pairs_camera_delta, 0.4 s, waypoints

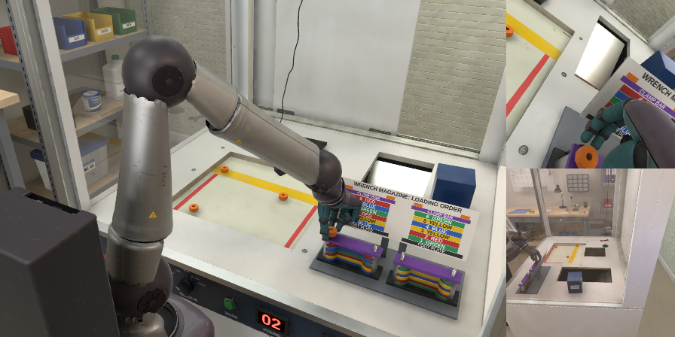R 175 138 995, -1 88 48, 59 -38 71, 31, tips 15 24 124, 24 70 125, 6 70 126, -10 40 66, -21 40 59. Base. Camera 693, 1 -87 -49

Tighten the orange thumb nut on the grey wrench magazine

position x=+1 y=-1 z=+0 rotation rx=+1.1 ry=-45.9 rz=-25.8 thumb thumb_x=+0 thumb_y=+0 thumb_z=+0 index index_x=+0 index_y=-1 index_z=+0 middle middle_x=+0 middle_y=+0 middle_z=+0 ring ring_x=+0 ring_y=+0 ring_z=+0 little little_x=+0 little_y=+0 little_z=-1
